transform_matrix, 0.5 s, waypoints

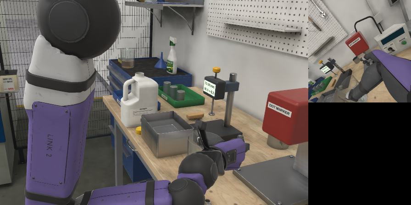R 346 -213 231, 91 34 -25, 35 -93 0, 93, tips 15 -10 122, 21 103 119, 4 105 123, -13 105 119, -28 102 98. Base. Camera -372 -216 593, 90 25 -35, 28 -96 3
matrix: 0.230 0.355 0.906 0.346 0.091 -0.935 0.343 -0.213 0.969 0.004 -0.247 0.231; gripper: 0.093; thumb: 0.015 -0.010 0.122; index: 0.021 0.103 0.119; middle: 0.004 0.105 0.123; ring: -0.013 0.105 0.119; little: -0.028 0.102 0.098
base: 0.000 0.000 0.000

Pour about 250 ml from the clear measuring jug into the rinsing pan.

matrix: 0.230 0.355 0.906 0.346 0.091 -0.935 0.343 -0.213 0.969 0.003 -0.248 0.183
